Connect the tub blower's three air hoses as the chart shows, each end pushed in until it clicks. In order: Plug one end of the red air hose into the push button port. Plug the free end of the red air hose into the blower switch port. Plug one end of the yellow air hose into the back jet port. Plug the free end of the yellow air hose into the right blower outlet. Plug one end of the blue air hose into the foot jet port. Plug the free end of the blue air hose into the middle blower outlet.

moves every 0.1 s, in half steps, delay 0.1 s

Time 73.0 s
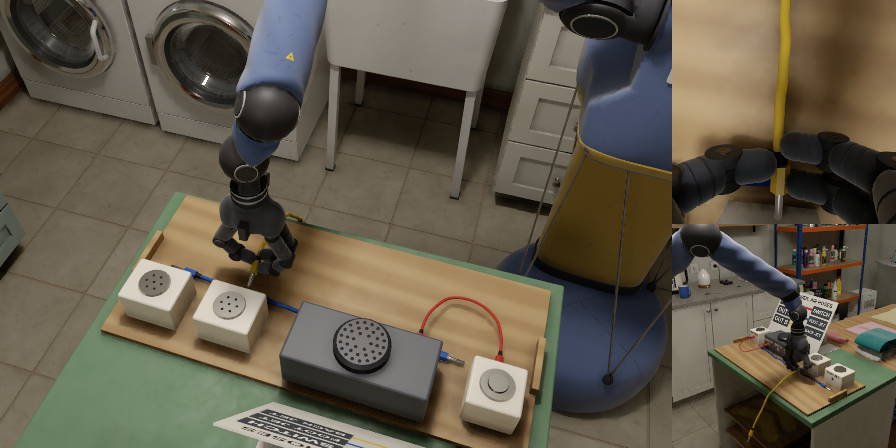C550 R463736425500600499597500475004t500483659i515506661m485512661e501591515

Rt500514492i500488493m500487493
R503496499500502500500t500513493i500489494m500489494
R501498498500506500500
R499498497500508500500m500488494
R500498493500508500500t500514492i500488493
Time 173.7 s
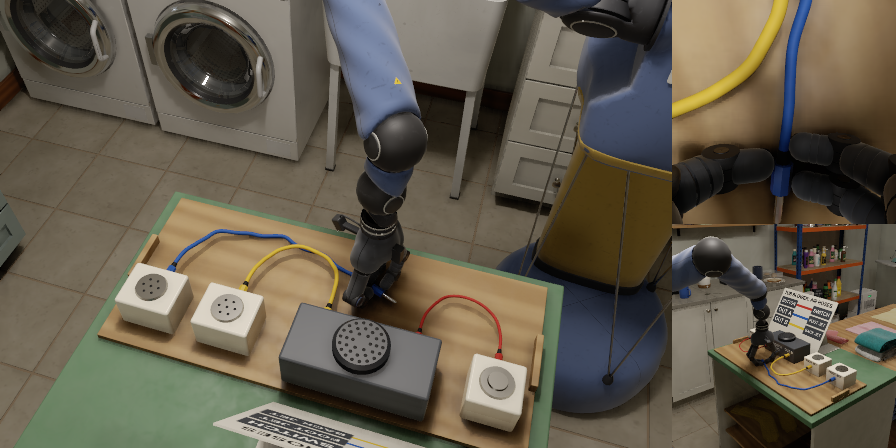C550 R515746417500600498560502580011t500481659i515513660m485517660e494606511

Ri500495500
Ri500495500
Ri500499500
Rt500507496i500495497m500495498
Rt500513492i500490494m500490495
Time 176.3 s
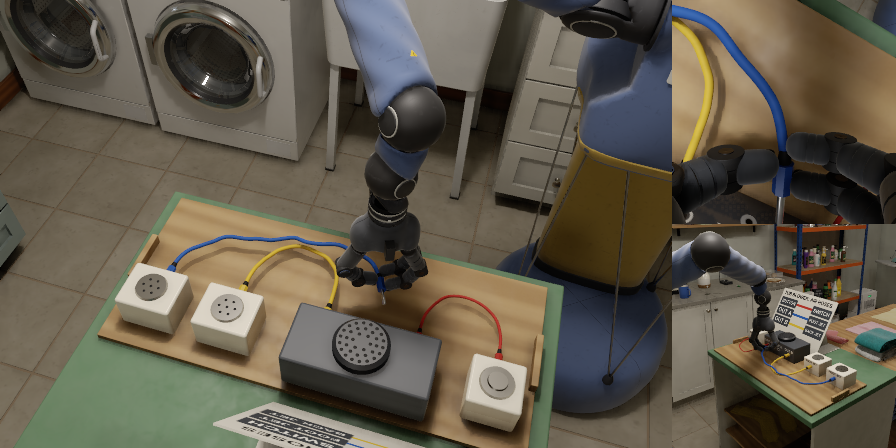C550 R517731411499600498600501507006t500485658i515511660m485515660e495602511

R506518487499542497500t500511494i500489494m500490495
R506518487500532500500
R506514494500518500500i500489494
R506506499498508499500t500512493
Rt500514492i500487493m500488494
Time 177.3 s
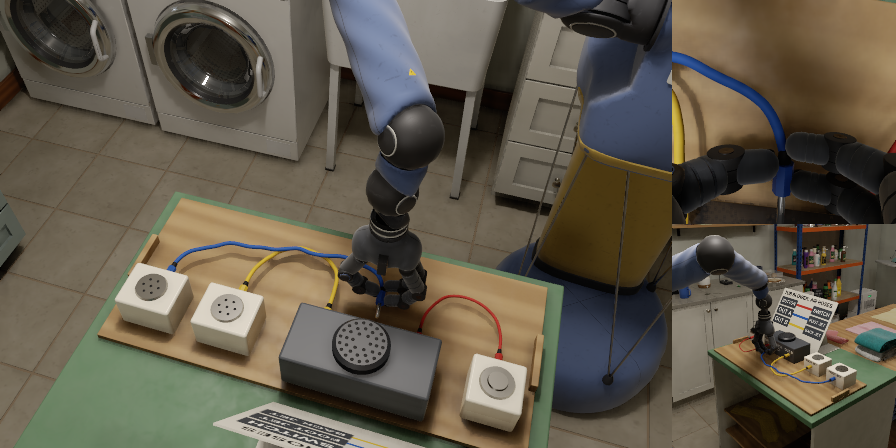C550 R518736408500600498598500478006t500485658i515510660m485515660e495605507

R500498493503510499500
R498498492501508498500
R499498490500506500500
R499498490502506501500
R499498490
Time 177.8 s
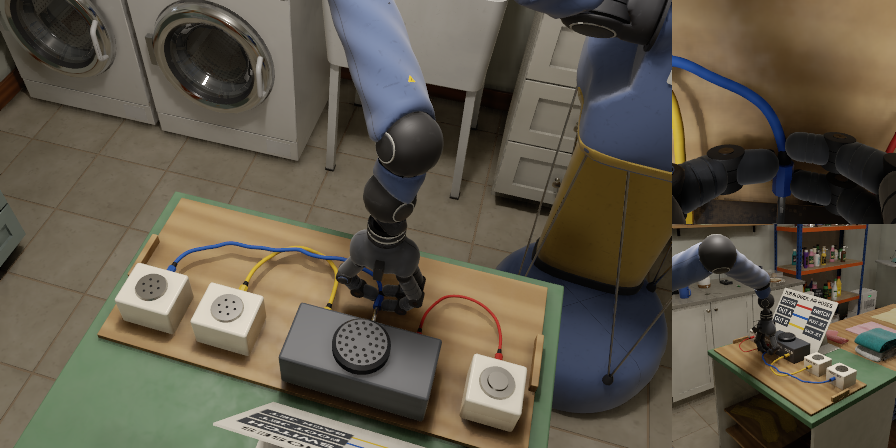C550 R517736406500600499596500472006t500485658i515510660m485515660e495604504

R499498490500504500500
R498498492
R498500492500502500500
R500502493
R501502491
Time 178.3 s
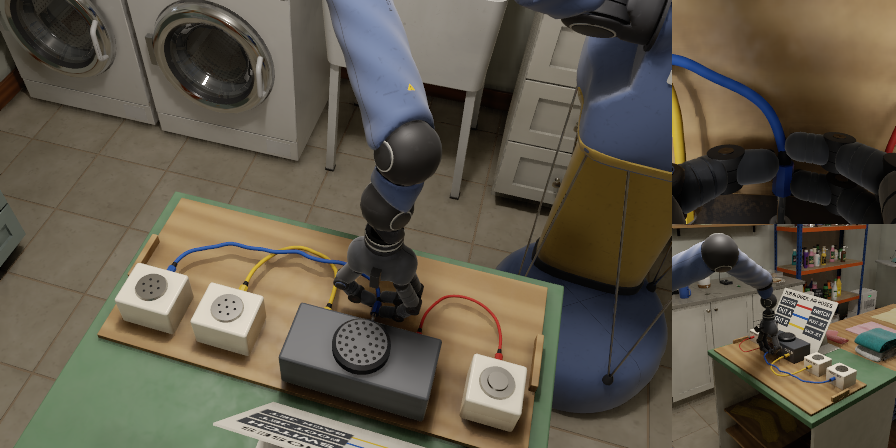C550 R516737403500600500595500470006t500485658i515510660m485515660e496604500

R501500491
R500498493
R500496493
R499496490
R499496490
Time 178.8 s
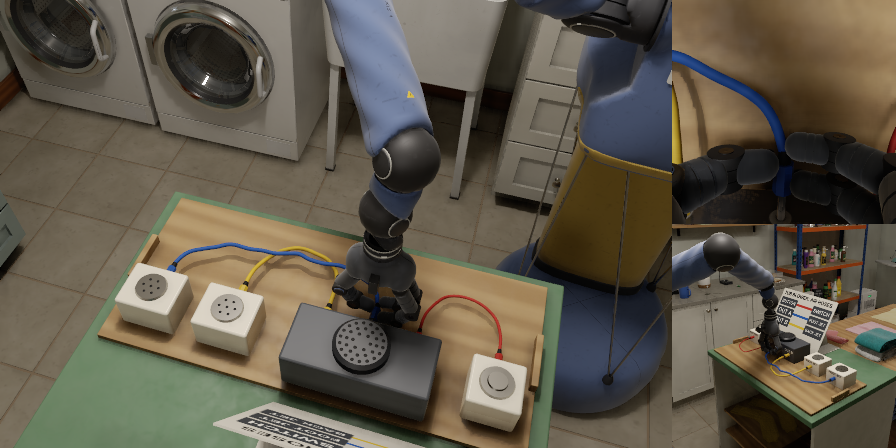C550 R515738401500600500595500470006t500485658i515510660m485515660e497604498

R501496491497500501500
R500496493
R500496493497502501500
R501498491
R501498491
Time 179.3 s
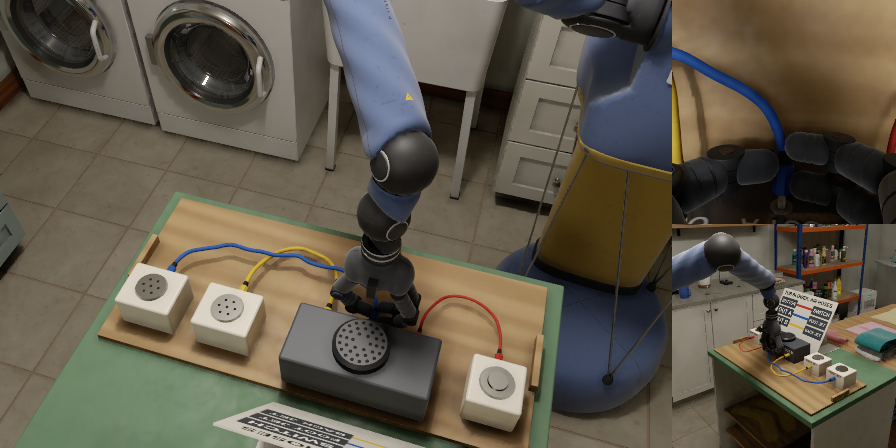C550 R515738398500600499595499469005t500485658i515510660m485515660e497604497

R501496491
R500496493
R499496490
R499496490
R500496488
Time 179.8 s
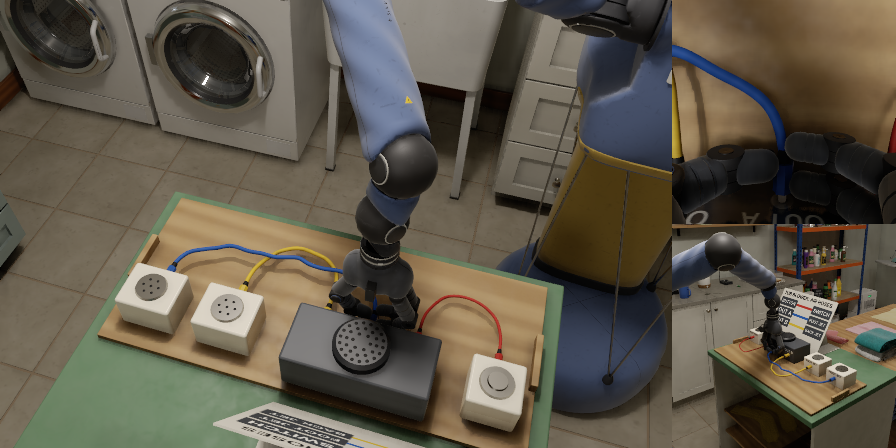C550 R514738397500600498595499469005t500485658i515510660m485515660e497604495

hold
R501496491
R501496491
R501496491
R501494491
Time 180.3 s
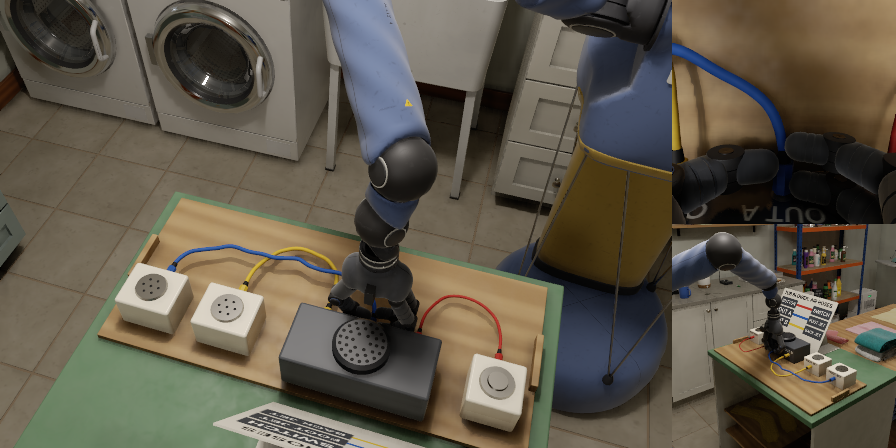C550 R514738396500600498595499469005t500485658i515510660m485515660e498604494

R501494491
R500494488
R500494488
R502496501500500500500
hold
hold
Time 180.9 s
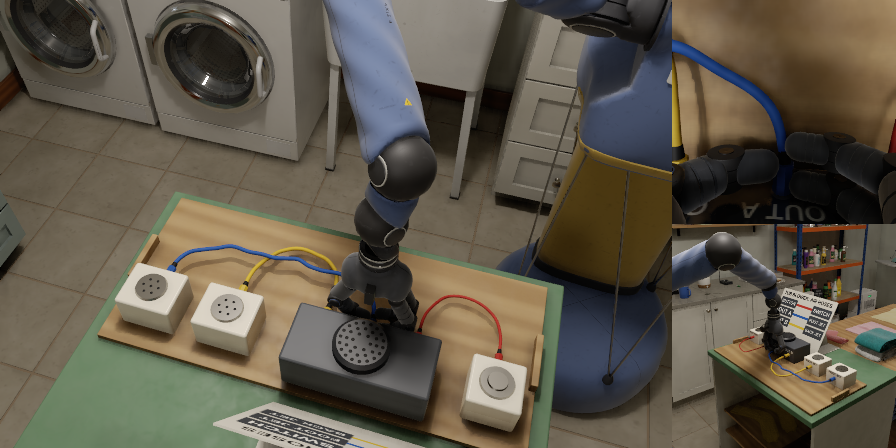C550 R514738395500600498596499471005t500485658i515510660m485515660e497604495

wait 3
R504496500
hold
hold
Rt500514492i500488493m500488494
Rt500506496i500497497m500495497
Rt500496500i500508499m500504499
Rt500493501i500511500m500507500
Rt500492501i500511500m500507500
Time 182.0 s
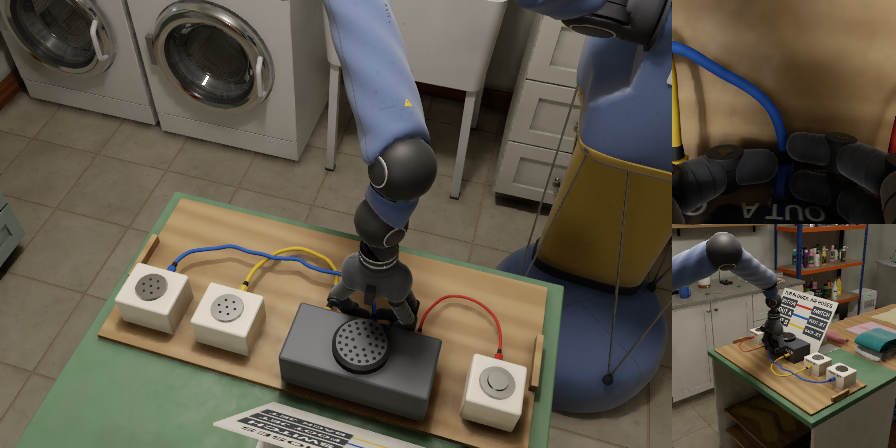C550 R514738395500600498596499471008t500483658i515512660m485516660e498604494

Ri500506501m500506501
Rt500498500i500502500
R502498501
Rt500501500
hold
R504498500500498500500
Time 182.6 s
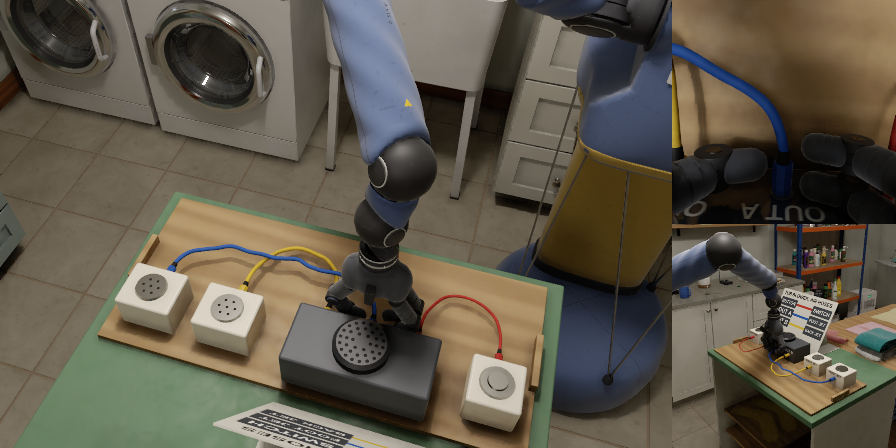C550 R514738395500600498595499470023t500477659i515522660m485523660e497604494

R505498503500496500500
R504498505499492502500
R504498505499490502500m500499500
R504498505500490500500
R503498502500490500500m500498500
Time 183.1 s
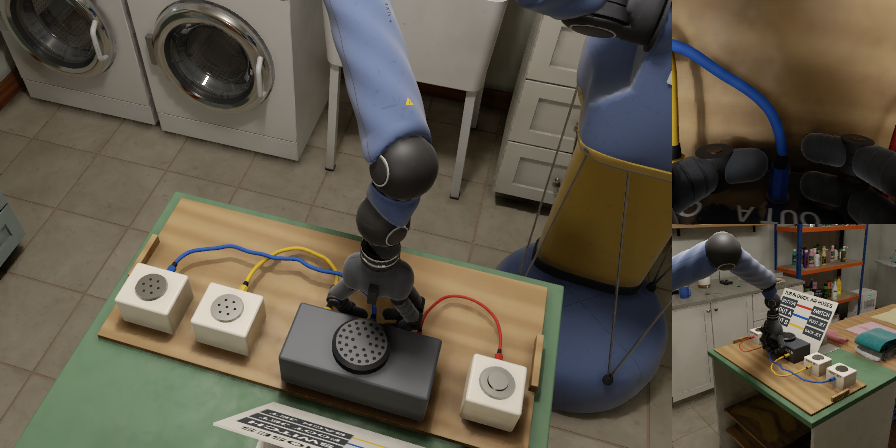C550 R514738396500600498597499478023t500477659i515522660m485523660e497603495

R502498501500494500500m500499500
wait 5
R503496502
hold
hold
hold
Rt500505500i500495500m500495500
hold
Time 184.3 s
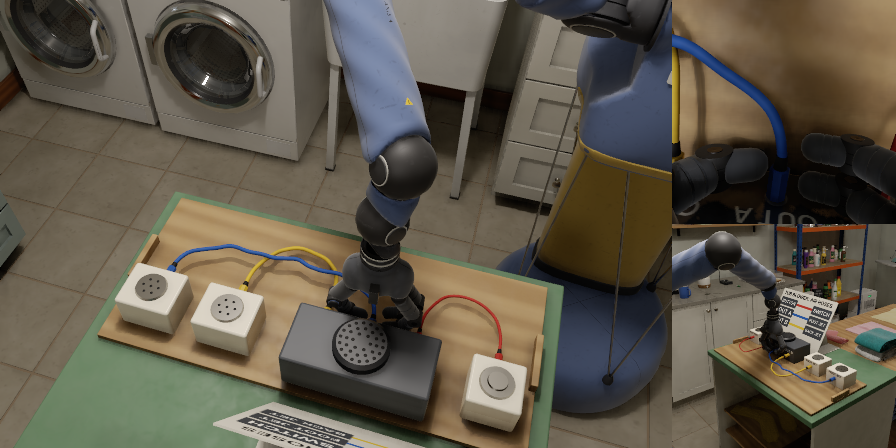C550 R514738396500600498598499480023t500477659i515522660m485522660e498603495

Ri500495500m500495500
R503498502t500498500i500495500m500495500
Ri500495500m500495500
Ri500495500m500495500
R502496501i500495500m500498500
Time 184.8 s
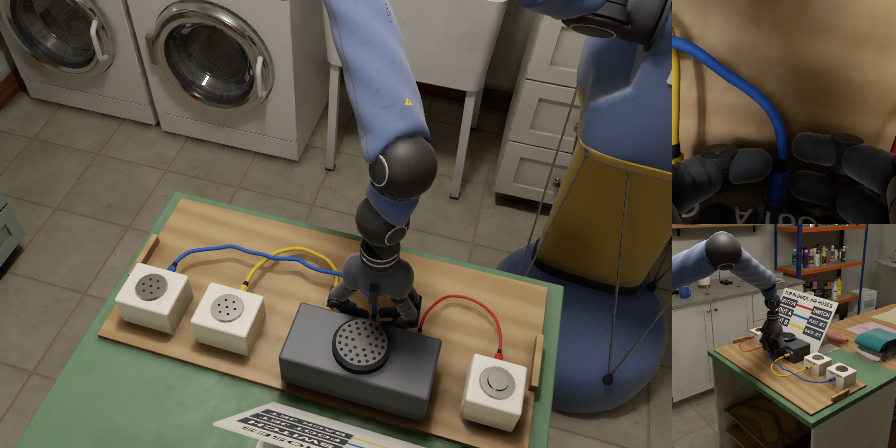C550 R514739396500600498598499480013t500479659i515514660m485514660e497603495

Ri500495500m500501500
Ri500495500
Ri500494500
Ri500494499
Rt500506498i500497497m500497498
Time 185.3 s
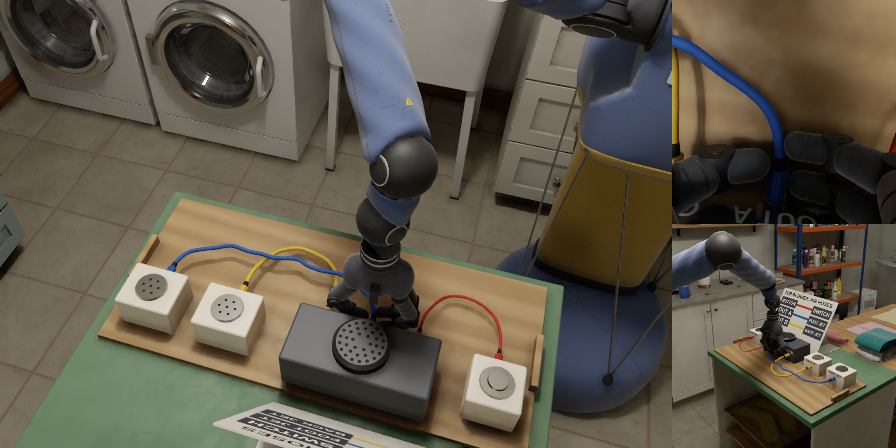C550 R514738396500600498598499480011t500478659i515509661m485514660e498603495

R502498501499498502500t500512495i500492495m500491496
Rt500502500i500498499m500495500
R502496501500500500500t500505498i500495497m500498499
Rt500511495i500489495m500493496
Rt500518490i500484491m500488493
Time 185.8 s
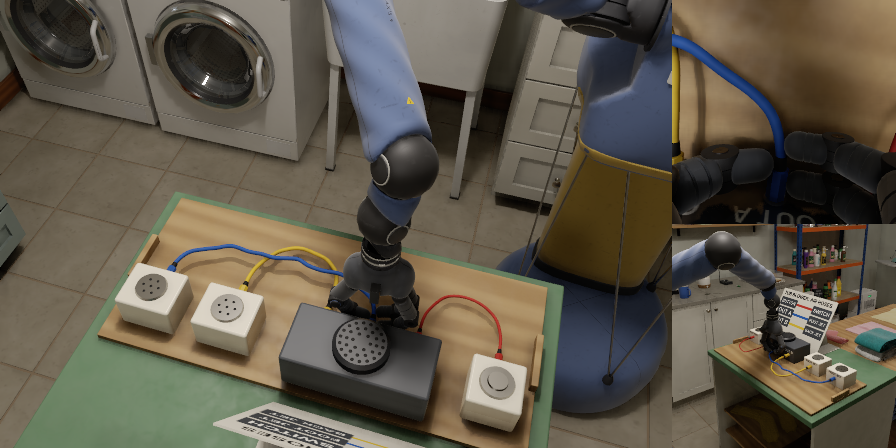C550 R514738396500600497598500481007t500481659i515509661m485512660e498603495

Ri500484491m500487493
hold
Rt500516490m500486493
hold
hold
Ri500485491
hold
hold
Rt500517490
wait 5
R501498498
R500498496
R502496494
R500496493
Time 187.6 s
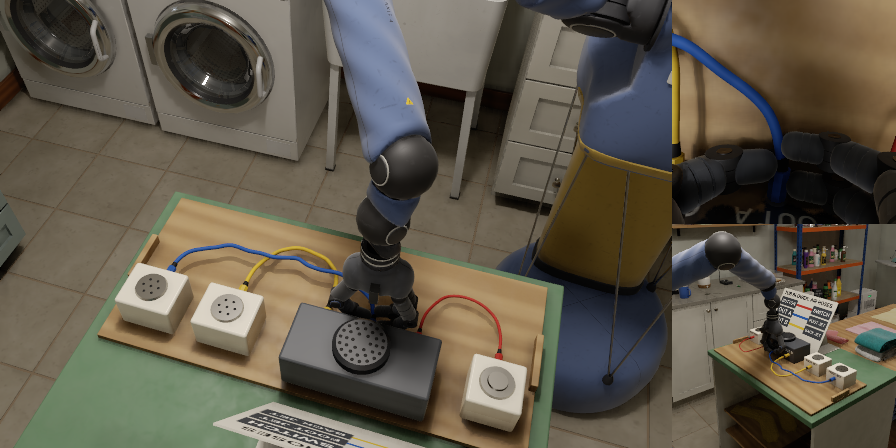C550 R514738396500600497598500480004t500484658i515507661m485512660e498603495

R498496492
R501496491
R500496488
hold
R500496488499498502500
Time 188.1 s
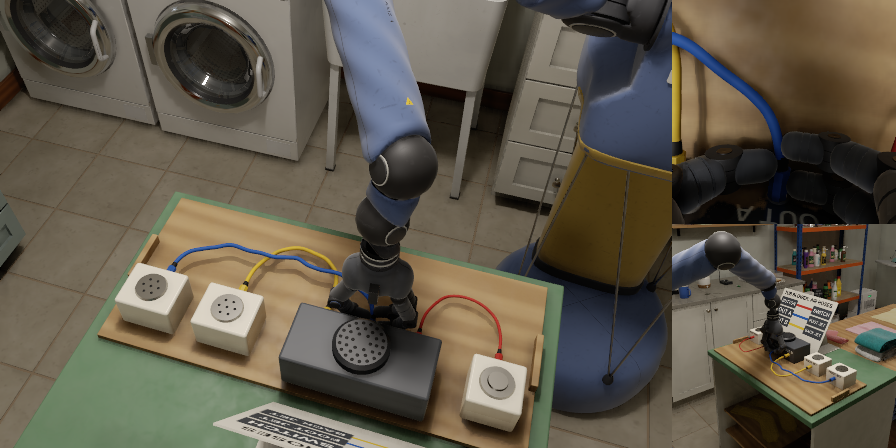C550 R514738396500600497598500480004t500483658i515507661m485513660e498603495

R500496493497498501500
R503494499
hold
R503494499
R504494500
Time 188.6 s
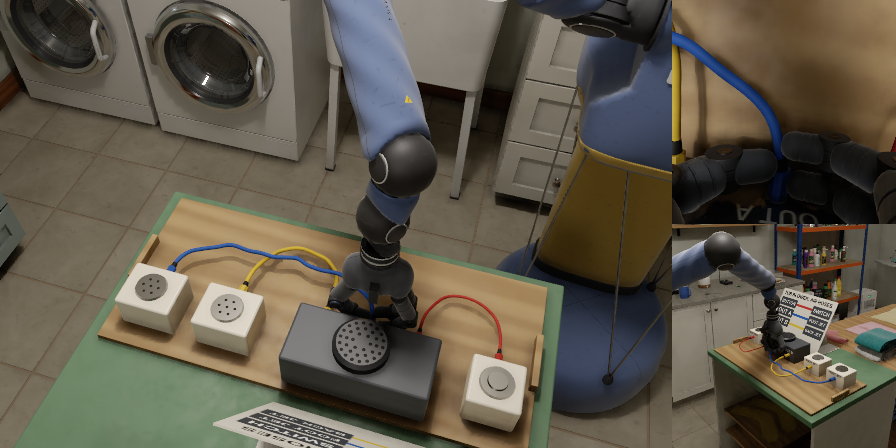C550 R514738396500600496598499481004t500484658i515507661m485512660e497603496

R503496502
hold
R505496503
R505496503499498502500
hold
hold
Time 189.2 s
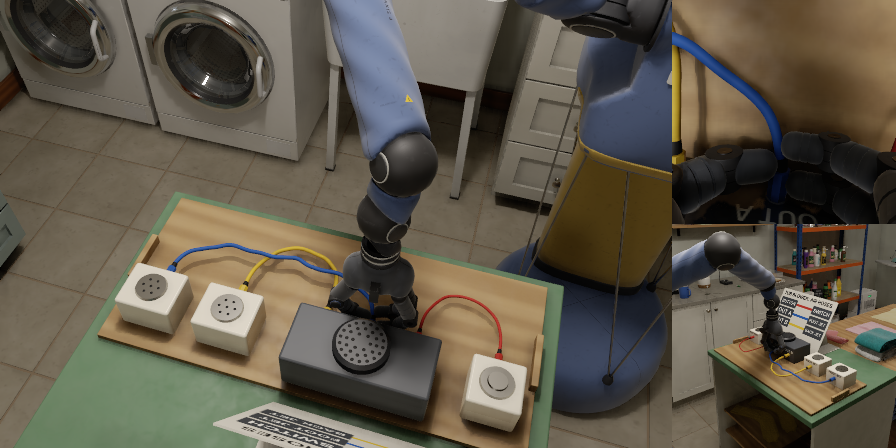C550 R514738396499600496598500481003t500484658i515507661m485512660e497603497

hold
R503496502t500511493i500493494m500492495
Rt500500499i500506498m500503498
Rt500492502i500516499m500511500
Rt500490502i500515499m500512500
Rt500491502i500512500
R503498499t500497499i500505500m500504500
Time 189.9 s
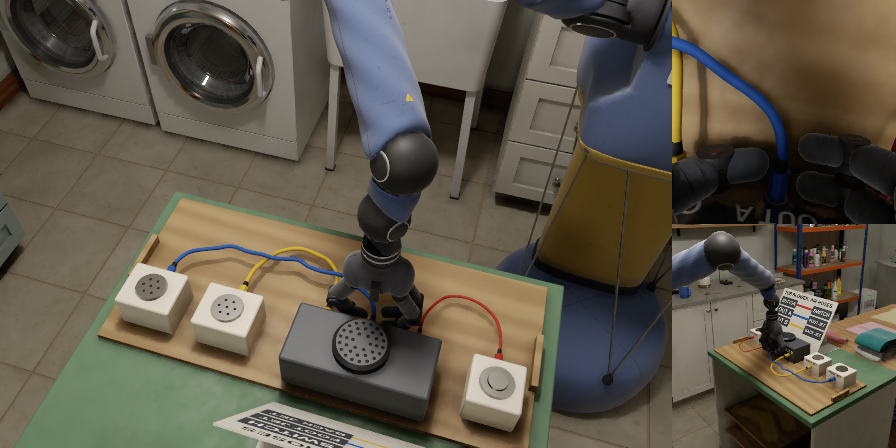C550 R514738396499600496598500481024t500476660i515522660m485522660e497603497

Ri500501500
Rt500501499
hold
R503494502m500499500
R503480502
R504462505
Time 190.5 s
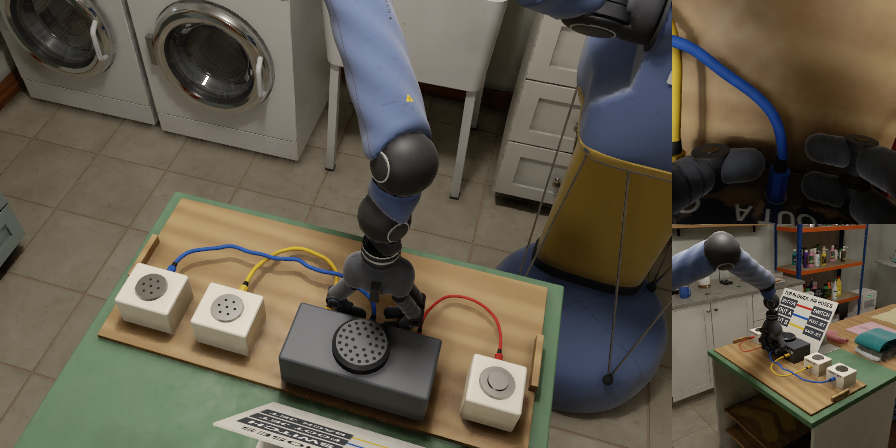C550 R514738396499600496598500481027t500474659i515524660m485524660e497603497

R506442516
R511430531
R518432550
R522440566e494496572
R525446576e491506577
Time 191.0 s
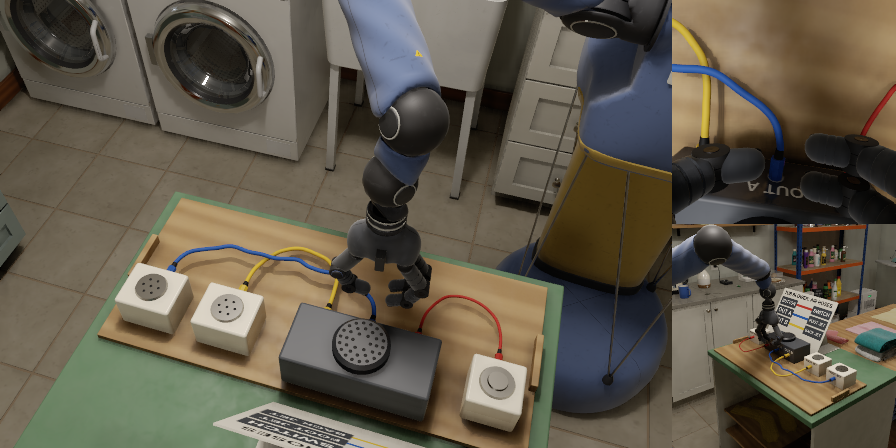C550 R516723403499600495598500481027t500475659i515524660m485523660e498597508

R527454577
R524458573
R523462565
R520470551e507494545
R513480535e513480528
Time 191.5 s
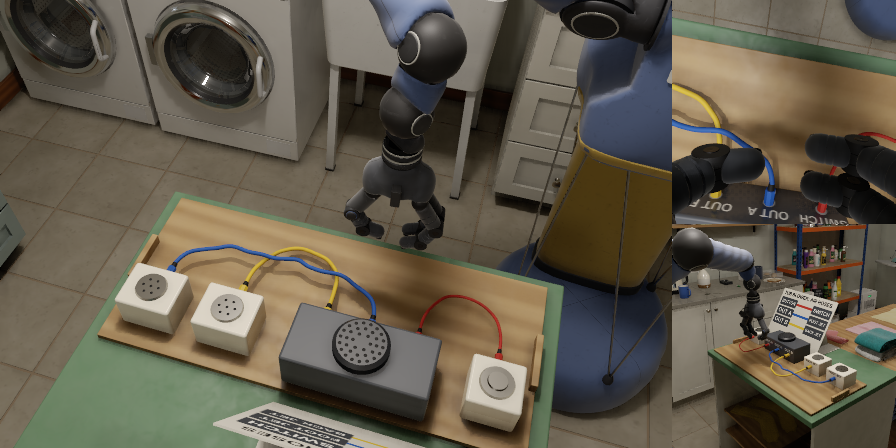C550 R522710424499600494598500481027t500475659i515524660m485523660e497598532

R506490516e510484511
R504496505
hold
hold
hold
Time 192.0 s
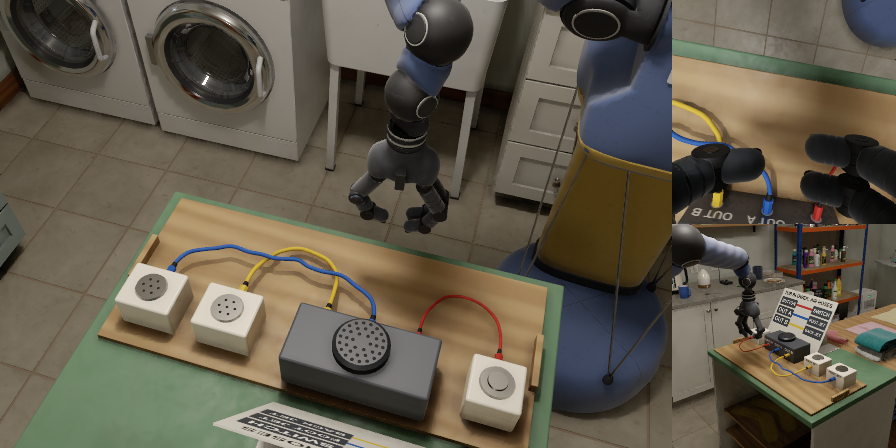C550 R523709427499600496598500481027t500475659i515524660m485523660e499595533

R503496502
hold
hold
hold
hold
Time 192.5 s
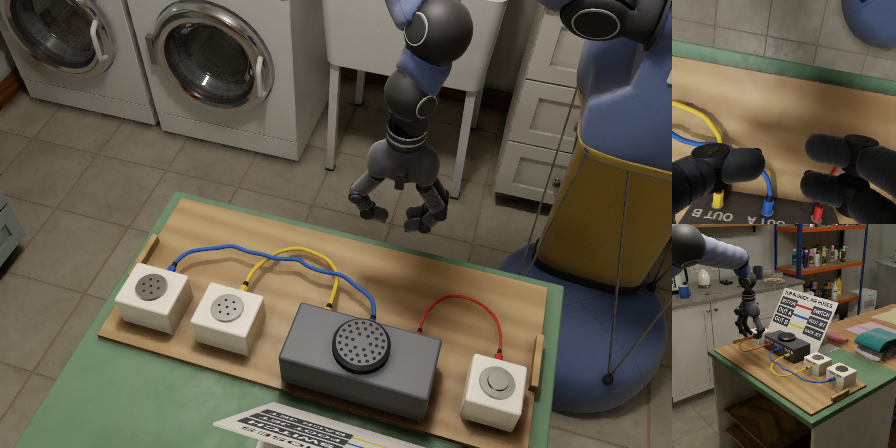C550 R523709427499600496598500481027t500475659i515524660m485523660e499595533

hold
hold
hold
hold
hold
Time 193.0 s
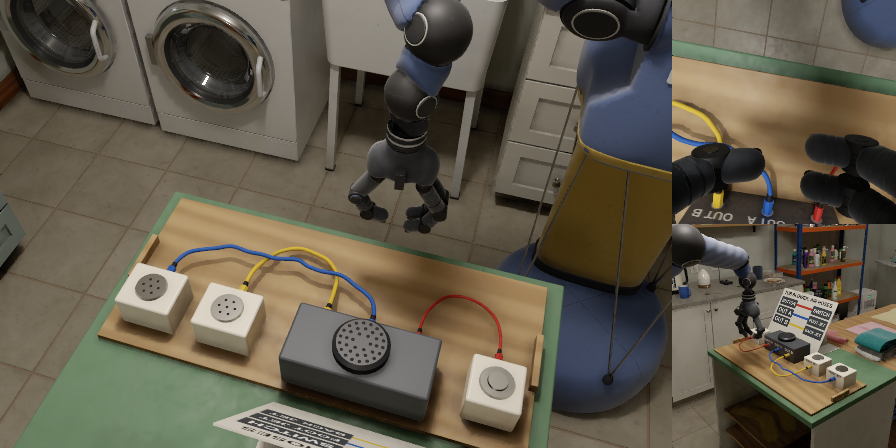C550 R523709427499600496598500481027t500475659i515524660m485523660e499595533

done
